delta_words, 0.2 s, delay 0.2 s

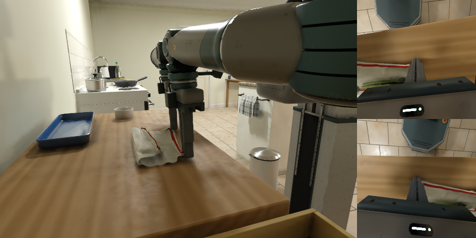R -20 211 746, 6 100 2, 17 1 -98, 2. L 20 215 506, 5 100 2, 30 0 -95, 2. Base. Camera 235, 0 24 97, 100 2 0

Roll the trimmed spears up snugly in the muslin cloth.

R left 19 up 22 near 4 ccw 1 tipright 1 open 1 L left 10 up 20 near 2 cw 1 tipright 1 open 1
